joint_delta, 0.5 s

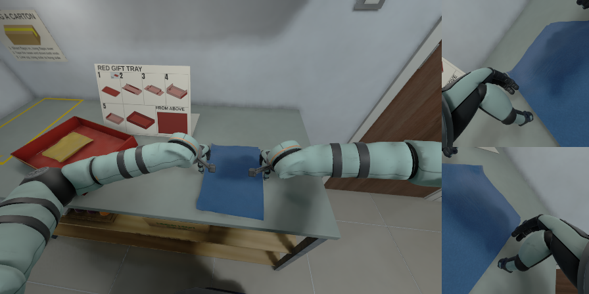R joints 89 49 -89 110 65 -78 111, 532 -76 832, 0 0 -100, 99 11 0, 48, tips 12 9 105, 18 69 105, 4 70 105. L joints 60 50 -55 113 63 -93 93, 534 132 830, 0 0 -100, -99 10 0, 48, tips 13 -9 104, 17 -69 105, 4 -69 105. Torso joints 194. Base. Head 8 36. Camera 178 12 1313, 67 11 -73, 14 -99 -3

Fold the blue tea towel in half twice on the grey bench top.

R479427493445478476545501t500500500i500500500m500500500 L484453477473445494534501t500500500i500500500m500500500 B500500500
